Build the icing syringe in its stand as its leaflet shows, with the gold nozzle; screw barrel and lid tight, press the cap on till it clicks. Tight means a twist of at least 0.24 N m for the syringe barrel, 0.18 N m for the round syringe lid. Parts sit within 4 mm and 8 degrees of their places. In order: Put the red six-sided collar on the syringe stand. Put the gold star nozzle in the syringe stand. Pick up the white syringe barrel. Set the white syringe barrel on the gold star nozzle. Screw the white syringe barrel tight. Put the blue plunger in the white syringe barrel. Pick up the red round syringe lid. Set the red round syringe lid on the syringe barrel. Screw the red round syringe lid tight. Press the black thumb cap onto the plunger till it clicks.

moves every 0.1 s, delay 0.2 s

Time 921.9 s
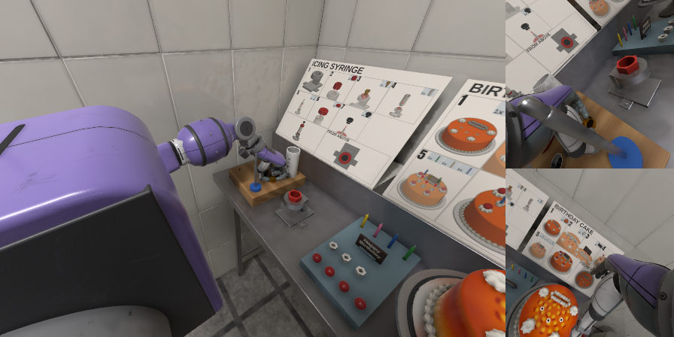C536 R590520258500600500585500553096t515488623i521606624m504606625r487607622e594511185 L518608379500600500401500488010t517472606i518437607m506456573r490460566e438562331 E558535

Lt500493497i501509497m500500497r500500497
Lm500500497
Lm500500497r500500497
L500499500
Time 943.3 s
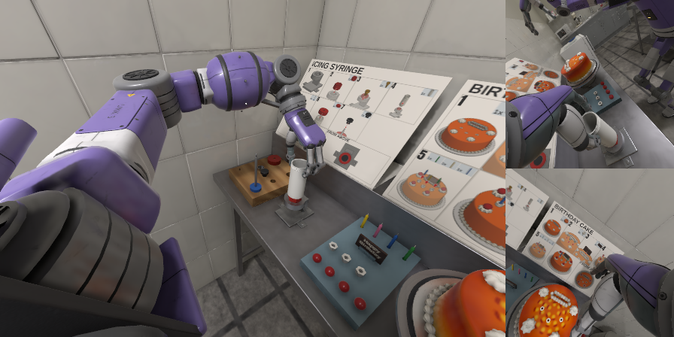C536 R590520258500600500585500553096t515488623i521606624m504606625r487607622e594511185 L530572350501600501451500587036t515478624i523427626m506427625r490457556e456528341 E558535

L501501499500540502500e537492498
L501501499500529501500t501481496
L500501500500517501500
Lt501482496
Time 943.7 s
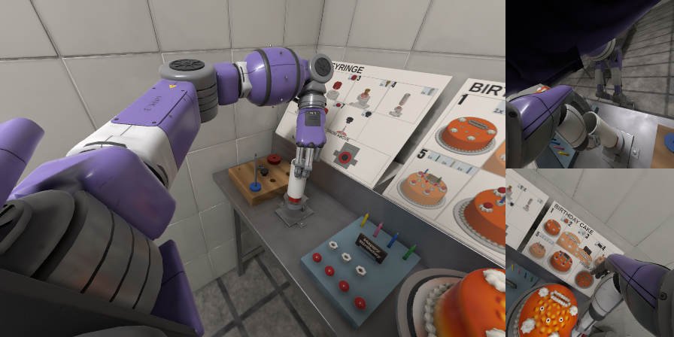C536 R590520258500600500585500553096t515488623i521606624m504606625r487607622e594511185 L530572349501600500517500599036t515478624i524427626m506427625r490457556e474524342 E558535

Li498510498
hold
Lt501487497i499507498m500506498
L500501500500499501500t500495500i500503500m500502500
L500501500500498501500t500501500i500499500m500499500
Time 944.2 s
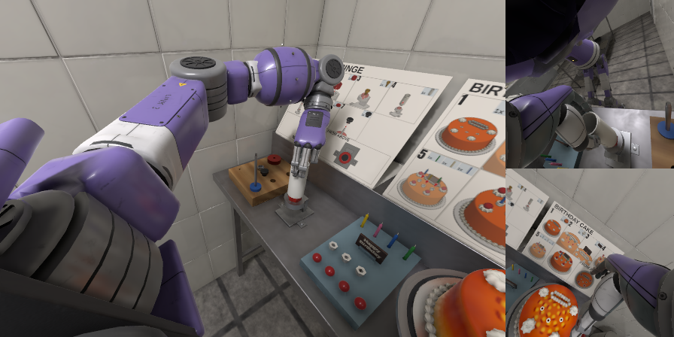C536 R590520258500600500585500553096t515488623i521606624m504606625r487607622e594511185 L530572349501600500531500595037t515479624i523427626m507427625r490457556e477524341 E558535

L500501500500498500500t500501500m500499500
L500501500500496500500t500501500i500498500m500498500
L500501500500487500500t500502500i500498500m500498500
L500500500500476500500t501506500i500494500m500494500r500501501
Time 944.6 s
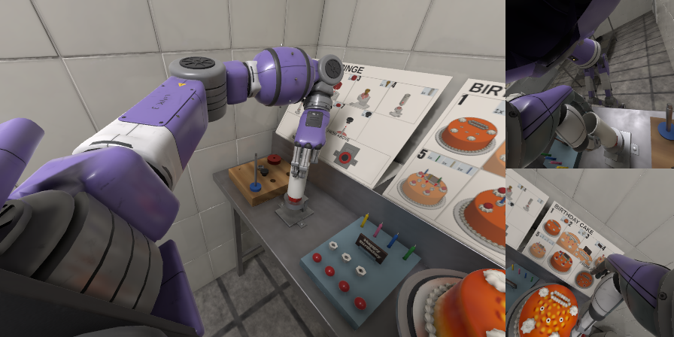C536 R590520258500600500585500553096t515488623i521606624m504606625r487607622e594511185 L530572349500600500529500596040t514481625i524426626m506425625r490457556e477524341 E558535

L500499500500461500500t501508500i500493500m500493500r500501505e468502501
L499499500500450500500r500501505
L499499500500445500500t500503500r500501505
L499499500499444499500r500501505
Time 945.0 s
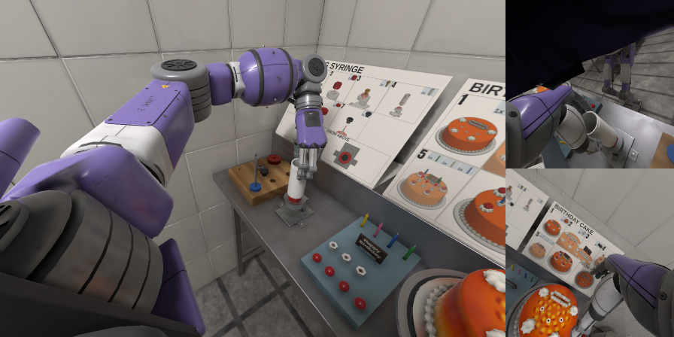C536 R590520258500600500585500553096t515488623i521606624m504606625r487607622e594511185 L531572349500600501485499599053t515487625i524419626m506419625r490458559e469525342 E558535

L499499500499444499500r500501504
L499499499500444499500r500501503
L500499499500446499500
L500499499500447499500r500500501
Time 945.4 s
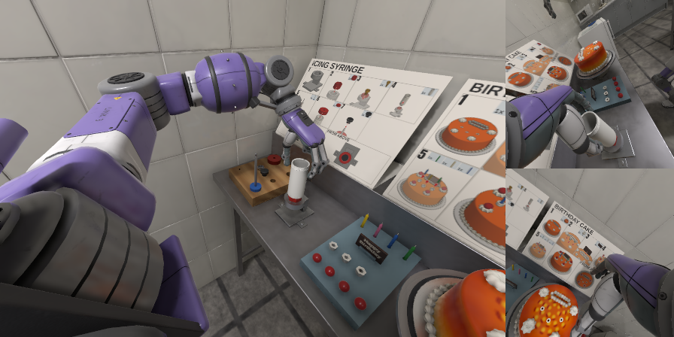C536 R590520258500600500585500553096t515488623i521606624m504606625r487607622e594511185 L530572349499600500417499556056t515489625i524418626m506418625r490459565e447529339 E558535

L500499499500449499500
L500499499500450499500
L500500499500448500500
L500500500500449500500
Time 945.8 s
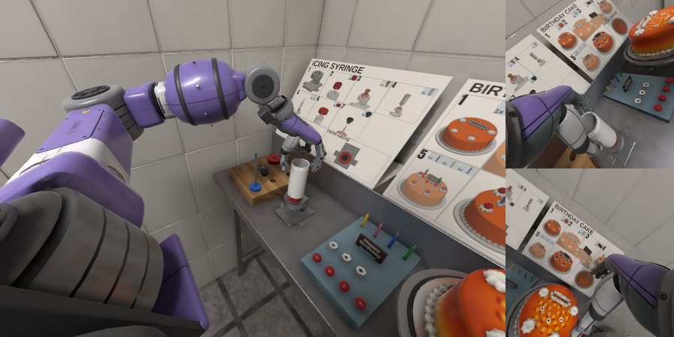C536 R590520258500600500585500553096t515488623i521606624m504606625r487607622e594511185 L530572349499600500402499483056t515489625i524418626m506418625r490460566e434534334 E558535

L501500500500448500500
Re500500499 L501500500500446500500e535483513
L501500499501443500500
L500499500501444501500e553475511
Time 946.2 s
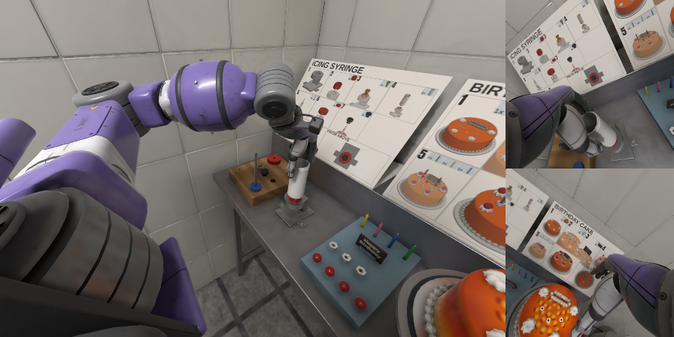C536 R590520258500600500585500553096t515488623i521606624m504606625r487607622e594511185 L530572349500600499450499413056t515489625i524418626m506418625r490460566e442531337 E558535

L500501499500444502500
L501500500500444502500e555481504
L501500499500443502500e553477499
L501500500500444502500e546477495
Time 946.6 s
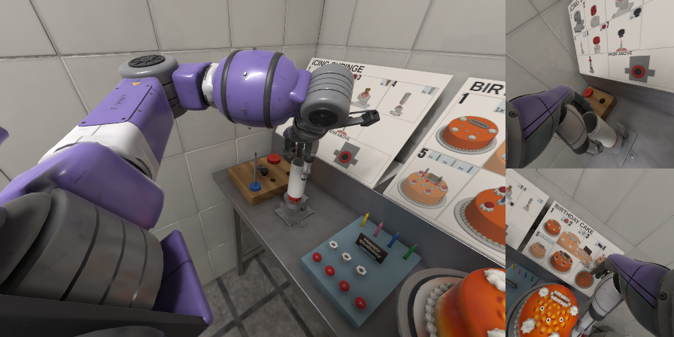C536 R590519258500600500585500553096t515488623i521606624m504606625r487607622e594511185 L530571349501600500521499402056t515489625i524418626m506417625r490460566e458523341 E558535

L500499500500449501500e538478492
L500499500500459501500e527482492
L500499500500473501500
L500500500500488500500
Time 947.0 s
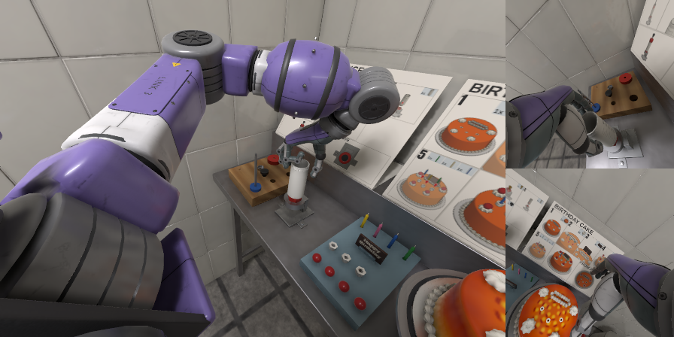C536 R590520258500600500585500553096t515488623i521606624m504606625r487607622e594511185 L530572349500600500587500450056t515489625i524418626m506417625r490460566e479513338 E558535

hold
hold
Lt500498500i500502500m500502500
Lt500493500i500508500m500508500
Lt500489500i500512500m500512500
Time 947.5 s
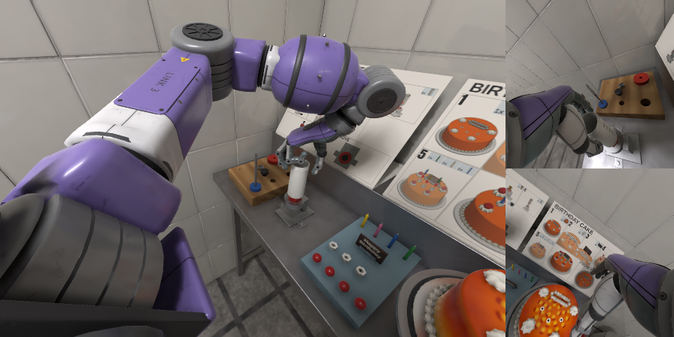C536 R590520258500600500585500553096t515488623i521606624m504606625r487607622e594511185 L530572349500600500591500459056t515489625i524418626m506418625r490460566e481513338 E558535

Lt500497500i500501500m500501500
Lt501485497i499507498m500506498r500500498
Lt502472492i498513497m499512496r500500497
L500500500500501500500t504462487i498520495m499519494
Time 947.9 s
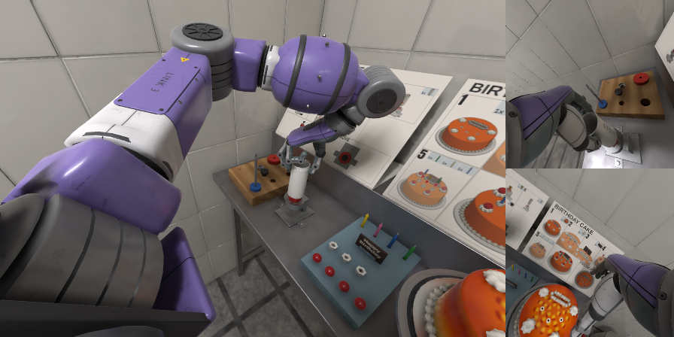C536 R590520258500600500585500553096t515488623i521606624m504606625r487607622e594511185 L530572349500600500591500459040t515481625i524426626m506426625r490460566e481513338 E558535

L500500500500510500500t503465487i498520495r500500497
L500499500500521500500i498520495r500500497
L499499500500534500500t503468489i498518496m500516495e481496501
L499499499500545500500t502472491i498517496m500514496r500500497
